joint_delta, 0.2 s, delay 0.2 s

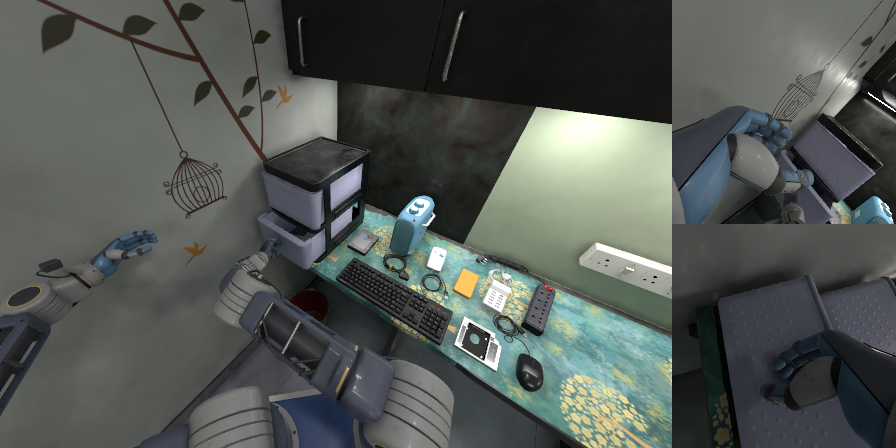R joints -54 81 -30 63 -75 44 114, 843 160 93, 47 -48 -74, 84 0 54, 19, tips 13 23 105, 17 55 105, 3 55 105, -10 55 102. L joints 102 90 93 94 -3 43 5, 631 434 393, 32 -95 0, -95 -32 0, 44, tips 12 -11 104, 18 -68 106, 3 -68 105, -11 -68 102. Torso joints 580. Camera 146 -9 820, 75 -10 -65, -13 -99 0

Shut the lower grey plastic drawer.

R545512483474484462498500t500500500i500501500m500500500r499504501 L500500500500500500500501t500500500i500500500m500500500r500499500
